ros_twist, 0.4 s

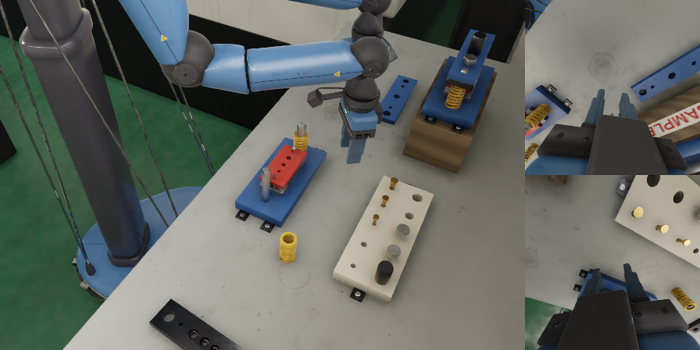R 517 -191 95, 0 0 -100, 16 -99 0, 41. L 556 26 102, 0 0 -100, 97 26 0, 29. Base. Camera 342 -922 789, -1 69 -73, 100 2 0

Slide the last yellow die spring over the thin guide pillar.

right_twist: {linear: {x: 0.000, y: 0.000, z: 0.000}, angular: {x: 0.00, y: 0.00, z: 0.00}}
right_gripper: {position: 0.041}
left_twist: {linear: {x: 0.000, y: 0.000, z: 0.000}, angular: {x: 0.00, y: 0.00, z: 0.00}}
left_gripper: {position: 0.029}
cmd_vel: {linear: {x: -0.003, y: -0.013}, angular: {z: -0.388}}
